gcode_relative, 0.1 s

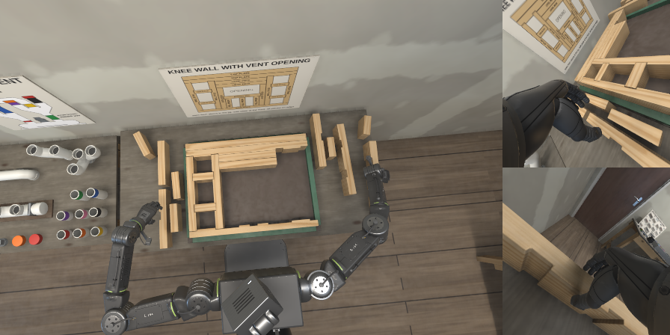R 488 -660 74, 1 0 -100, -8 -100 0, 49, tips 12 8 104, 17 70 105, 3 70 106, -10 70 102, -23 72 92. L 383 421 249, 0 -1 -100, -88 48 0, 48, tips 13 -9 104, 18 -70 105, 3 -69 105, -10 -70 102, -23 -72 92. Base. Camera 307 3 1460, 20 -1 -98, -9 -100 0

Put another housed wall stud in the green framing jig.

T1 G91 G1 X0.2 Y-0.1 Z-2.6 A0.1 B0.2 C0.0 S48.7
T2 G91 G1 X0.0 Y0.0 Z0.0 A0.0 B0.0 C0.0 S48.3
